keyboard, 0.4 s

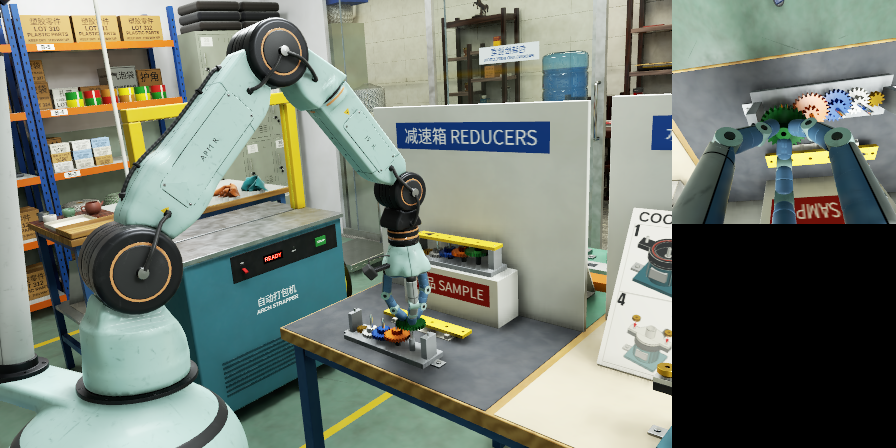R 105 464 1037, 2 100 0, -10 1 99, 13, tips 0 -14 147, 12 7 146, -13 8 148. Base. Camera 553, -2 25 97, 100 9 0

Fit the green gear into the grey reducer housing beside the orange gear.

> f14 s1 e1 l1 x13
